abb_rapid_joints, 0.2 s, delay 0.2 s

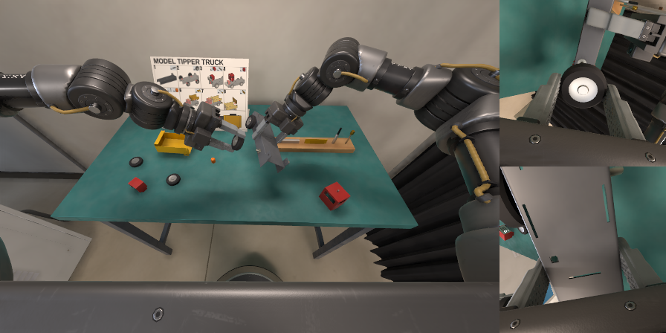R joints 95 27 -87 93 -63 21 -24, 545 -50 145, -8 57 -82, 11 -81 -57, 70. L joints 106 43 -103 125 -26 5 8, 465 41 214, 11 -81 -57, 9 -57 82, 49. Torso joints 704. Base. Head 0 52. Camera 126 0 533, 62 0 -79, 0 -100 0
T_ROB_R: MoveAbsJ [94.8,26.8,-87.1,93.2,-63.3,21.3,-24.3], vmax, fine, tool0;
T_ROB_R: g_MoveTo 69.7;
T_ROB_L: MoveAbsJ [106.3,42.6,-103.1,125.3,-26.2,5.3,7.8], vmax, fine, tool0;
T_ROB_L: g_MoveTo 48.6;
Set_torso [704.5];
Set_base [0.0,0.0,0.0];
Set_head [0.1,51.9];

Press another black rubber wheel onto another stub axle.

T_ROB_R: MoveAbsJ [94.8,26.8,-87.0,93.2,-63.3,21.3,-24.3], vmax, fine, tool0;
T_ROB_R: g_MoveTo 59.7;
T_ROB_L: MoveAbsJ [104.1,39.8,-103.2,124.6,-25.5,2.9,6.6], vmax, fine, tool0;
T_ROB_L: g_MoveTo 38.6;
